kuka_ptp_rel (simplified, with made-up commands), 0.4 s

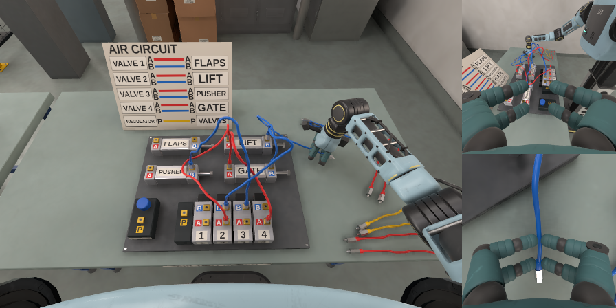R joints 35 33 -36 69 48 -83 40, 533 -295 840, 4 8 -100, 90 -43 0, 2, tips 19 -8 109, 19 10 109, -19 10 108, -19 -11 107. L joints -18 69 45 86 142 -110 17, 346 417 1222, 9 -94 -34, -99 -10 1, 25, tips 19 21 109, 19 -21 109, -19 -21 109, -19 21 109. Torso joints 791. Base. Head 0 57. Camera 122 1 1478, 54 0 -84, 0 -100 0

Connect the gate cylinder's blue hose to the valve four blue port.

R: PTP_REL {A1 -0.90, A2 2.12, A3 2.34, A4 2.94, A5 4.11, A6 -1.70, A7 -2.23}
R: GRIP(0.0)
L: PTP_REL {A1 -0.05, A2 -0.14, A3 0.19, A4 0.14, A5 -0.06, A6 -0.06, A7 0.10}
L: GRIP(25.4)
